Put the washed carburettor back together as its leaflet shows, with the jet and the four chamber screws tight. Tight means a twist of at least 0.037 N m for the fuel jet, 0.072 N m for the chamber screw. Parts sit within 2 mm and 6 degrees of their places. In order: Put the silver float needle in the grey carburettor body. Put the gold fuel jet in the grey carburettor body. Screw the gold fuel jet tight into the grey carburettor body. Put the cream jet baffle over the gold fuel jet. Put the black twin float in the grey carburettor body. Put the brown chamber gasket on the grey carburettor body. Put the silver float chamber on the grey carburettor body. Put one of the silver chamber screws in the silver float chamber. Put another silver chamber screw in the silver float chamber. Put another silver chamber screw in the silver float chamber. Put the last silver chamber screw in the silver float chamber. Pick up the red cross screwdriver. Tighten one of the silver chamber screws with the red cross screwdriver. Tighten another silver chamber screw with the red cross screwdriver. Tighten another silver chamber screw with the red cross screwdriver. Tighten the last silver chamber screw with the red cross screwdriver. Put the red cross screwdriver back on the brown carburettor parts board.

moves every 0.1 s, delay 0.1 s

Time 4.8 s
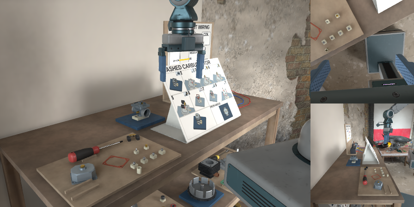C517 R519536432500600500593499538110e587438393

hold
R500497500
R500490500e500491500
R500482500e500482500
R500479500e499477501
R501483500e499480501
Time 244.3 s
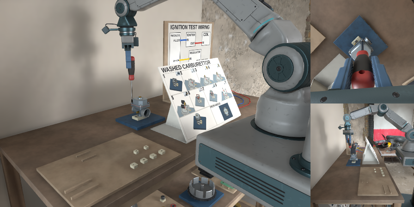C517 R470540513501600501499499600031e541463463

R502508504500564500500
R502507504500564500500
R503507503499564500500
R503507503499564500500
R504507501500564500500
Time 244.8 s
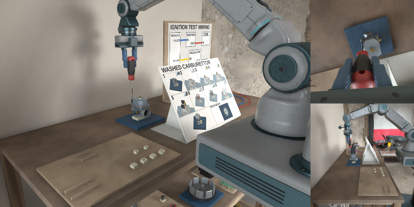C517 R473540515501600499593500536031e536462458

R503508500500564500500
R503507498500564500500
R503507498500564500500
R503507497500563500500
R502506496500563500500
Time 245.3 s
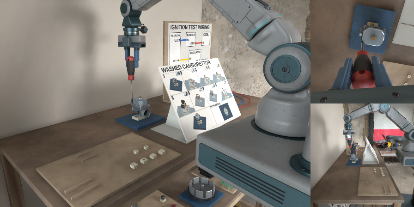C517 R475540514500600499582500442031e533459453

R501506495500564500500e494496487
R500505495500560500500
R500500497500540500500
R499494500500513500500
R499493502500480500500
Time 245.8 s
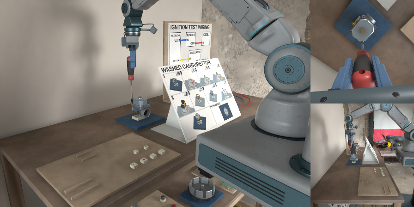C517 R475540512499600500498500400031e531457447

R500494504500454501500
R499498505500441500500
R498500505500438500500
R496501503500438500500
R496501503500438500500
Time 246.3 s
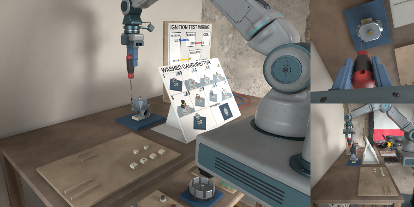C517 R475538514499600499565500424031e533458451

R496500503500437500500
R495500502500437500500
R495499500500438500500
R496500498500438500500
R495500497500438500500
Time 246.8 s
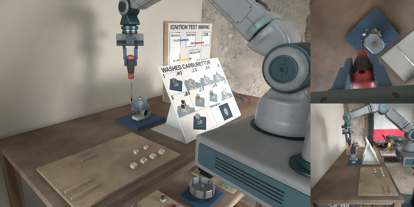C517 R472538515501600499594500533031e536462458

R496500496500437500500
R497500496500437500500
R499500495500438500500e509502509
R500500495500438500500e511501509
R500500495501438500500e511500508
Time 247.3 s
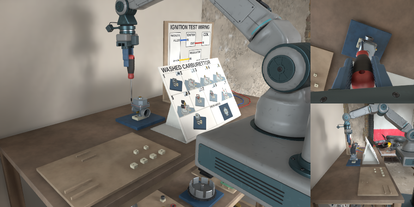C517 R470538513501600500525500597031e539463461

R501500495501438500500
R502500495500438500500
R504499496500437500500
R504500496500437500500
R505500497500438500500
